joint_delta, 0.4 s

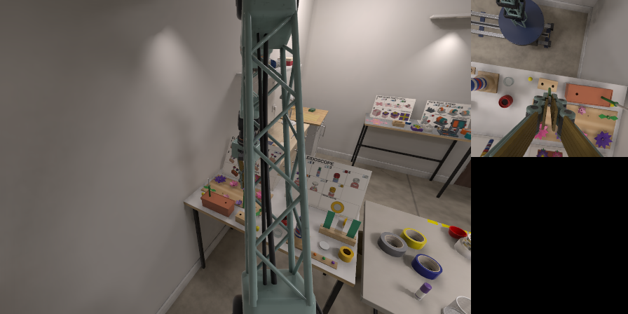R joints 58 32 117 2 31 29, 381 -560 263, 2 1 -100, 100 2 2, 6. Torso joints 230. Base. Camera 25 133 884, 44 -74 -51, -86 -51 0

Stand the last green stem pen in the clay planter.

R441531430485536572494 B500500500
